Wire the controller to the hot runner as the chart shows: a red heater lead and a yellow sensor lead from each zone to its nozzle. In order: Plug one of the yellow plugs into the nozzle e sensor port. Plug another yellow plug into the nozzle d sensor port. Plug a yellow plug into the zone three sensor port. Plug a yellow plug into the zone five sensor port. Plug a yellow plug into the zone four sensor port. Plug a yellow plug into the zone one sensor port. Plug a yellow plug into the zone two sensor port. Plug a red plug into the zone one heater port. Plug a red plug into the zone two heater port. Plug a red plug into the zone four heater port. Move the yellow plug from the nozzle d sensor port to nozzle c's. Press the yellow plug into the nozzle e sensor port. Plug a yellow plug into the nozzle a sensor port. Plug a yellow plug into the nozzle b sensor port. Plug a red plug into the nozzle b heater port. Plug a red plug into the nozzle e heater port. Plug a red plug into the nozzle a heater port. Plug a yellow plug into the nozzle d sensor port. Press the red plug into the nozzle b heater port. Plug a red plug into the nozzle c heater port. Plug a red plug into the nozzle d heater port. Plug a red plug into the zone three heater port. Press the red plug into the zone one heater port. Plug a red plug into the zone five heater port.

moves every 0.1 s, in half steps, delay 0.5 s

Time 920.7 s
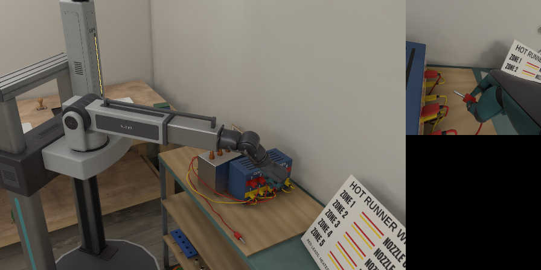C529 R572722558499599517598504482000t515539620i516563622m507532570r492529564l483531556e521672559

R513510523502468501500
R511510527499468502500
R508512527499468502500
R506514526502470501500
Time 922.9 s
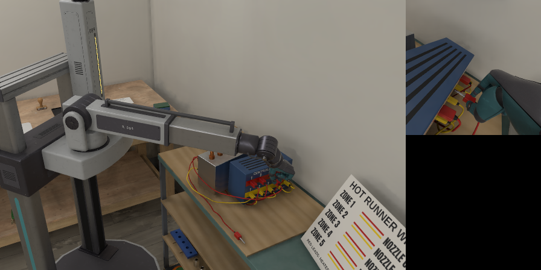C529 R578728573489599510588505547000t516539620i516563622m507532570r492529564l483531556e537676558

R496500502t505535479i509459478
hold
hold
hold
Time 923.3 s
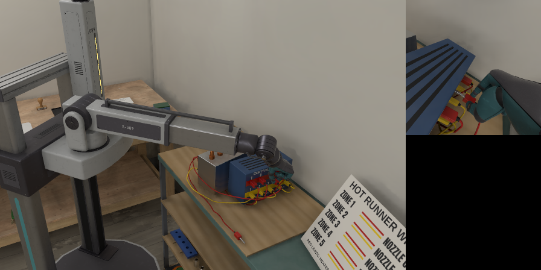C529 R577727574489599510588505547000t516538621i516562622m507532570r492529564l483531556e536676559

R500500500
R498498503
R494498506
R494498506
R494500506
hold
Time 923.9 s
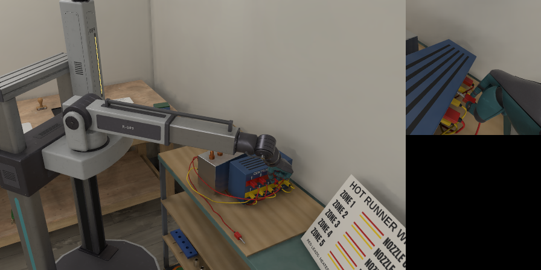C529 R576727575489599510588505547000t516538621i516562622m507532570r492529564l483531556e535676560

hold
hold
hold
R497500505
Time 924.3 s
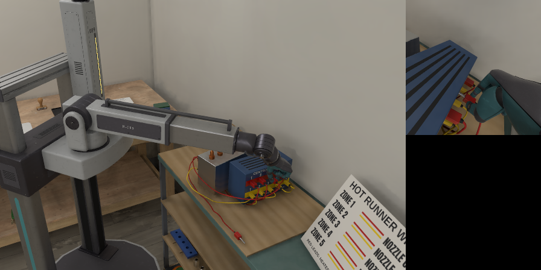C529 R576727576489599510588505547000t516538621i516562622m507532570r492529564l483531556e534676561

R496500507
R493500507
R492500509
R492500509
R493500507
R490500508
